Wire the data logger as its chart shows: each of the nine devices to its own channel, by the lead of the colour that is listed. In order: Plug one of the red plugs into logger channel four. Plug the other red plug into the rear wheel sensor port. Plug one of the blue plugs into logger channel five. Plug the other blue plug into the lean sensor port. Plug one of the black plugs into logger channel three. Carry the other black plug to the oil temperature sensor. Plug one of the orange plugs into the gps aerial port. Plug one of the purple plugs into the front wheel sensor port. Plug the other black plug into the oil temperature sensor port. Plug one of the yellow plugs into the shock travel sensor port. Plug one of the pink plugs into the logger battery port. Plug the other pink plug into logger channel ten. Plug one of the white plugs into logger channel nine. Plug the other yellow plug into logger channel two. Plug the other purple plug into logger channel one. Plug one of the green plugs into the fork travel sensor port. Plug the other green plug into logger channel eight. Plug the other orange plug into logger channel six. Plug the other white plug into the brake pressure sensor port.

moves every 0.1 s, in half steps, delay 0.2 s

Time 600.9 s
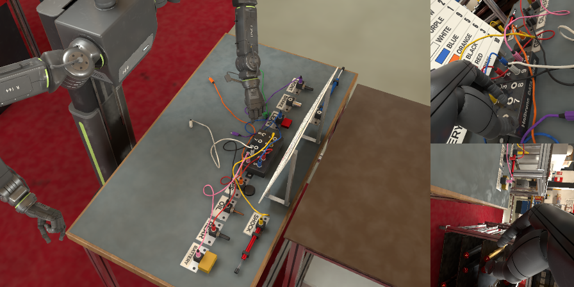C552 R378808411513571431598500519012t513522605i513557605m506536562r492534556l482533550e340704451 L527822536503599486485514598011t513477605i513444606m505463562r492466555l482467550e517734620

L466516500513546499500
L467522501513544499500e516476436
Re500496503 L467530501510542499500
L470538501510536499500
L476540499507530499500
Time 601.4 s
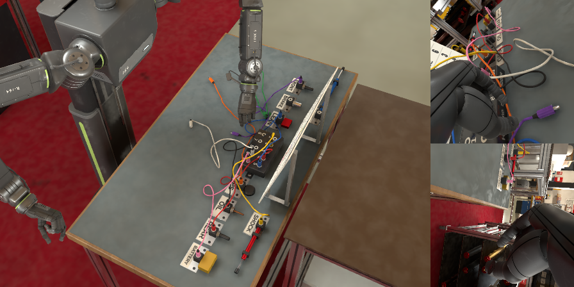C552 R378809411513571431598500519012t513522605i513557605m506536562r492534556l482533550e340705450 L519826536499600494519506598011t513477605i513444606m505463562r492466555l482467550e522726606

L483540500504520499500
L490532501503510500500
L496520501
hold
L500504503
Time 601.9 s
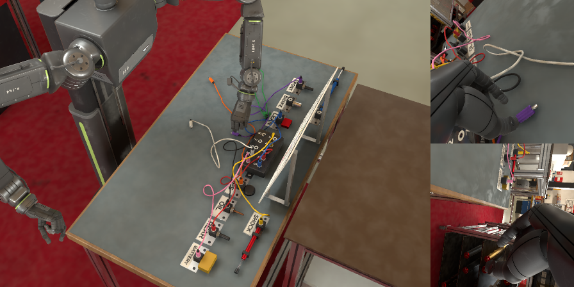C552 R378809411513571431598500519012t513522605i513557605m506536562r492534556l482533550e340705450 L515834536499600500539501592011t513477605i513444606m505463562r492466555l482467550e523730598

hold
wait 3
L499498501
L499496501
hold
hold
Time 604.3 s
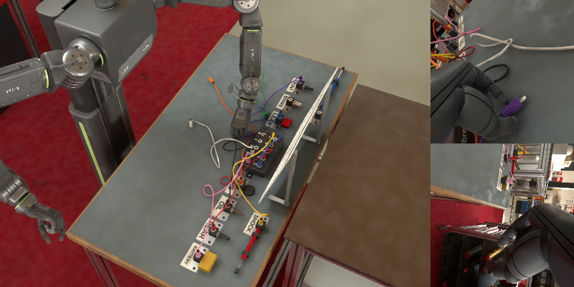C552 R378809411514571431598500519012t513522605i513557605m506536562r492534556l482533550e340705450 L515842535500600499540501592011t513477605i513444605m505463562r492466555l482467550e522738596

hold
Lt500494500i501507500
Lt500495500i501507500
Lt500495500i501508500
Li501510499
Lt500496498i501509497
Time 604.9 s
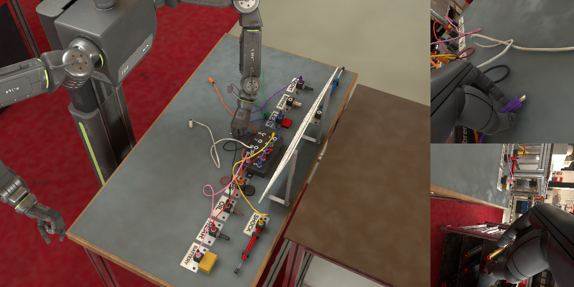C552 R378809411514571431598500519012t513522605i513557605m506536562r492534556l482533550e340705450 L515842535500600499540501592003t513471605i513447607m505464562r492466555l482467550e522738597

Lt501493498i502511496m500500498r500500498l500500498
L500508506503500503500m500500497
L499506507506500506500t501491498i502513497r500500497
L497506506507500513500i502512497m500500497l500500498
L496506507510500521500e501498479
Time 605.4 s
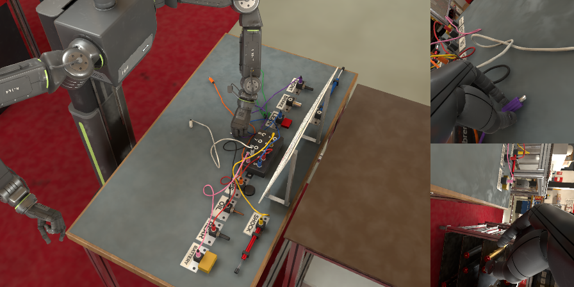C552 R378809411514571431598500519012t513522605i513557605m506536562r492534556l482533550e340705450 L515842535499600499540501592002t513471605i513450606m505463560r492466554l482467548e522738596

L494508506513500527500m500500497r500500498l500500498
L496508504516500533500e499512473
L496508504515500535500
L497510506517500537500i501510497r500499499l500499499e492532477
L499510504517500537500
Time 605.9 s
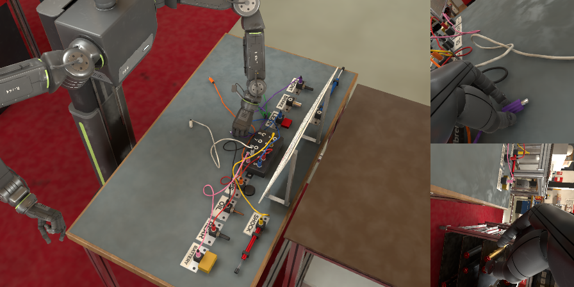C552 R378809411513571431598500519012t513522605i513557605m506536562r492534556l482533550e340705450 L514842536484598506540501592002t511471605i514451607m505463557r492466551l482467546e522739592

L499512504515500535500t504490497e487544479
L499512504514500531500
L499512504511500525500e486544489
L497510506506500517500
L497510506
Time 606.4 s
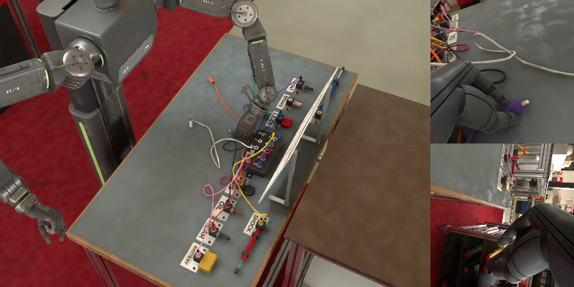C552 R378809411513571431598500519012t513522605i513557605m506536562r492534556l482533550e340705450 L514842536458589518540500592001t512471605i513451607m505463556r492465550l482466545e519748586

hold
L496510504501500501500
hold
hold
L494498506t502490497r500500499
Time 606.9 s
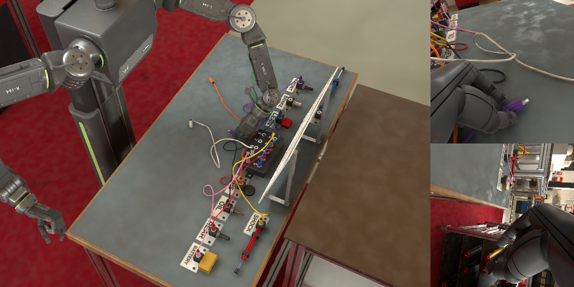C552 R378809411513571431598500519012t513522605i513557605m506536562r492534556l482533550e340705450 L514843536453586520540501592001t513471605i513451607m505463556r492465550l482466545e518750586

L496484504t502489497i502511497m500499499
L500462503499500496500l500500499
L507442501496500490500m500499498r499499499
L514432500490500479500i501512496m500500499
L520430500486502469500
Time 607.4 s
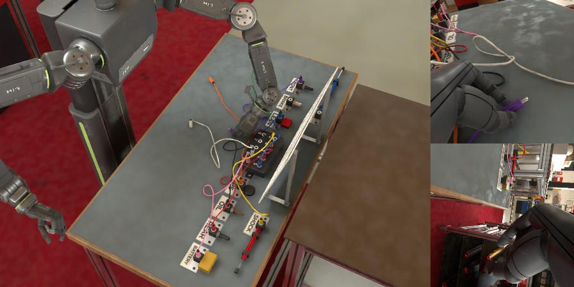C552 R378808411513571431598500519012t513522605i513557605m506536562r492534556l482533550e340705450 L513839536454587520540500592002t513471605i514450607m505463555r492465549l482466545e521744589

L524440499482504462500
L527452499480506460500
L525466497480506460500
L524474499480506460500
L523478497480506460500
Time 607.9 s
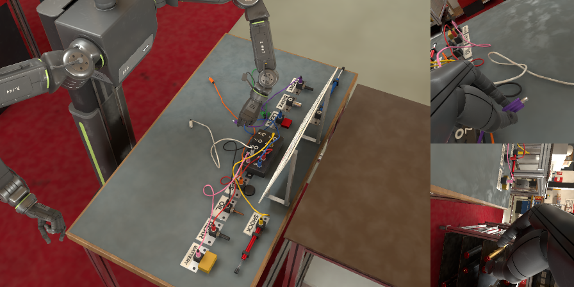C552 R378808411514571431598500519012t513522605i513557605m506536562r492534556l482533550e340705450 L518826535475596511541500591002t514472605i513451607m505462555r491464549l482466544e523731597

L523482497480506460500
L521486496479508459500
L521488496479508459500
L521492496479506459500
L521494496477506460500
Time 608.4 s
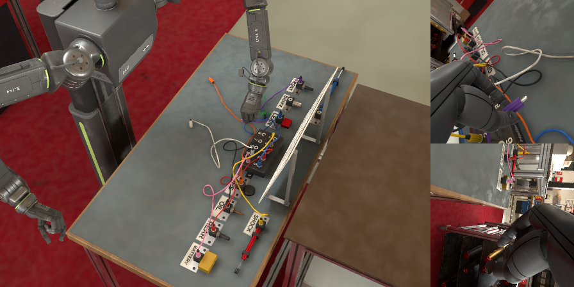C552 R378808411513571431598500519012t513522605i513557605m506536562r492534556l482533550e340705450 L525821534508600495546500589002t514472605i513451607m505462555r491464549l482466544e522724605

L520496497477506460500
L521498499477508460500t500488497i502510497l500499500
L521500499477508460500
L520504497475508460500
L520506497475508460500
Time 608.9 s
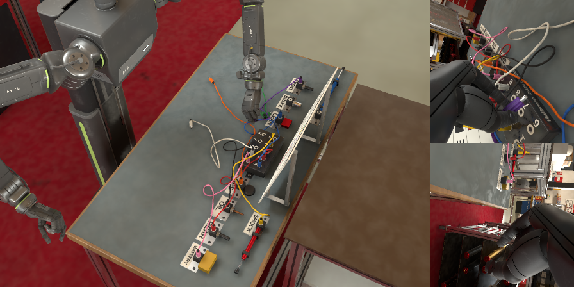C552 R378808411513571431598500519012t513522605i513557605m506536562r492534556l482533550e340705450 L530819532534592480550500586002t514472605i513451607m505462555r491464549l482466544e521726611

L521508496475506460500
L523510494475506460500e462582552
L520512492473508462500t499488496
L518510493476508467500
L520510500480504472500e407630551
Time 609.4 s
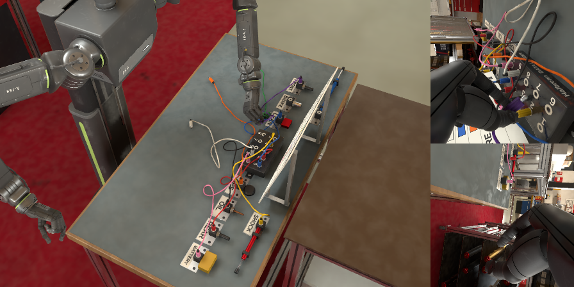C552 R378808411513571431598500519012t513522605i513557605m506536562r492534556l482533550e340705450 L536819529559570460556500583002t514471606i514451607m505463554r491464549l481465544e513744623

L520512506484502476500
L521516504483502475500
L524520499479504470500
L531532494477504469500
L535544493479502473500
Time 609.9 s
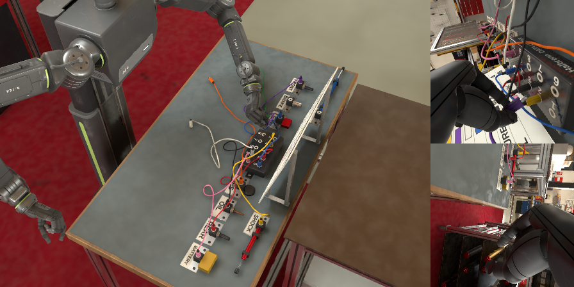C552 R378808411513571431598500519012t513522605i513557605m506536562r492534556l482533550e340704451 L540820527569551448560500580001t513471605i514451607m505463554r491464549l481465544e493771629

L533546490484502482500
L525542489490500490500
L517530489
L507520493
L503512497
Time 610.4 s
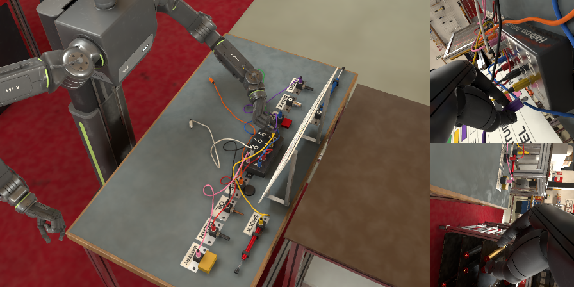C552 R378808411513571431598500519012t513522605i513557605m506536562r492534556l482533550e340704450 L547825525574533442562500578001t513470605i514451607m505463554r491464549l481465544e482785619

hold
hold
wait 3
L499510501
L499512501
hold
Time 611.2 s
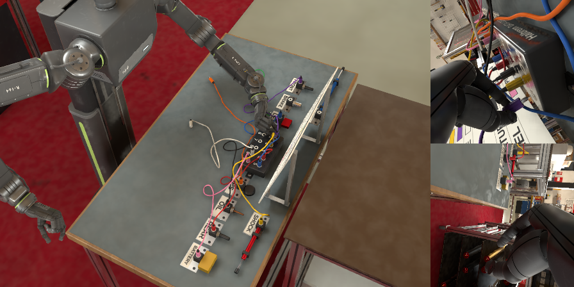C552 R378808411513571431598500519012t513522605i513557605m506536562r492534556l482533550e340704450 L548827524574533442562500579001t513470605i514451607m505463554r491464549l481465544e482787617

hold
hold
L501510501
L500512500
L500514500
L500514500
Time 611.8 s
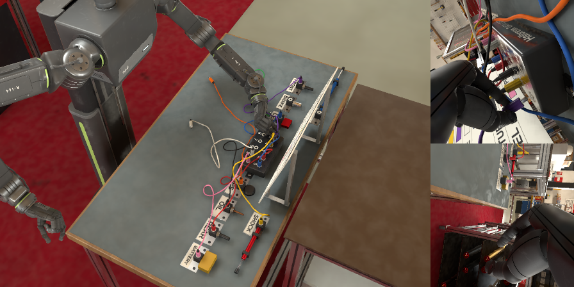C552 R378808411513571431598500519012t513522605i513557605m506536562r492534556l482533550e340704450 L548828524574533442562500579001t513470605i514451607m505463554r491464549l481465544e482787616

L500514500
L500514500
L500514503
Lt502489497
L499510504
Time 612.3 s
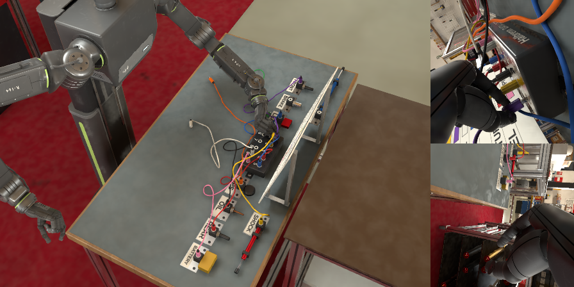C552 R378808411513571431598500519012t513522605i513557605m506536562r492534556l482533550e340704450 L548829524574533442562500579001t512470605i514451607m505463554r491464549l481465544e481788615

L496510504
L494510506
L494510506
hold
L499510504t503489496
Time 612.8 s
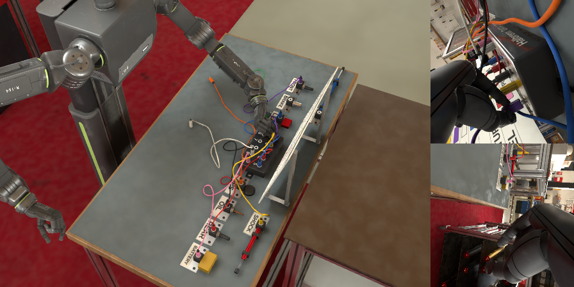C552 R378808411514571431598500519012t513522605i513557605m506536562r492534556l482533550e340704450 L548829524574533442562500579001t512470605i514451607m505463554r491464549l481465544e481788615

hold
hold
L500512506t504483494i502516494
L499516507t505477490i504523490
L500520508t505475490i505524490m500500499r500500499l501500499
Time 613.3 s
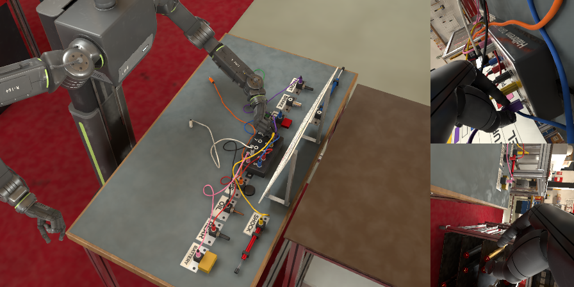C552 R378808411514571431598500519012t513522605i513557605m506536562r492534556l482533550e340704450 L548829524575532442562500579001t512470605i514451607m505463554r491464549l481465544e480788615

L501522507t505476489i505523490
L503524506i505524490
L504522504t505477490i505525489m500500499
L504522504
L503518503
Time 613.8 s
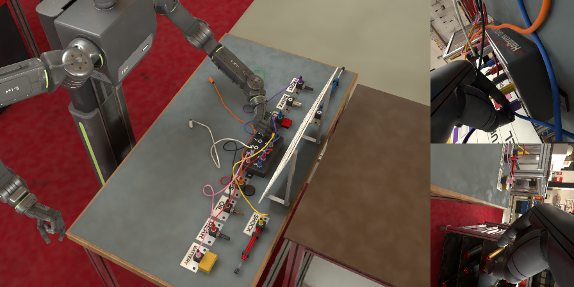C552 R378809411514571431598500519012t513522605i513557605m506536562r492534556l482533550e340705450 L548831525574532441562500579000t512468604i513450607m505462554r491464548l482465543e480788614

hold
Lt507479491r500499499
L501516504503500500500
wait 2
L500510503t506484494i503520493
L499506501t502494498i501507498
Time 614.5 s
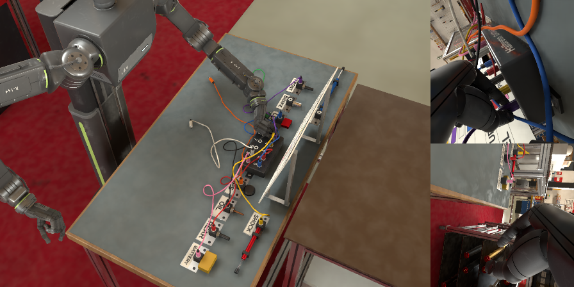C552 R378809411514571431598500519012t513522605i513557605m506536562r492534556l482533550e340705450 L548832525575532442562500579000t510468604i513449607m505462553r491463547l482465543e480789613

Lt500501500i500499500
L497506503t500501500i500499500
L492500506t501501500i500499500
L484492510t501502500i500499500
L479484516t501505500i500495499m500500501r500501501l500500501
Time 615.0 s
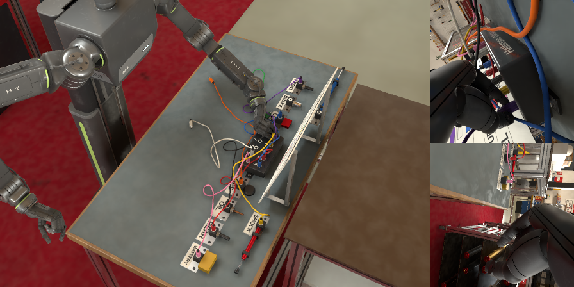C552 R378808411514571431598500519012t513522605i513557605m506536562r492534556l482533550e340705450 L547832525575533442561500579003t510470604i512447607m505462553r491463547l482465543e479789615

L475480523t501508500i499494498m500501504r500500503l500501503
L470464527t502505500i500497499m500501503r500501504
L467448530i500500499m500501506r500503504l500502504
L466438528r500502504l500501503
L470436524m500500504r500501504l500500502
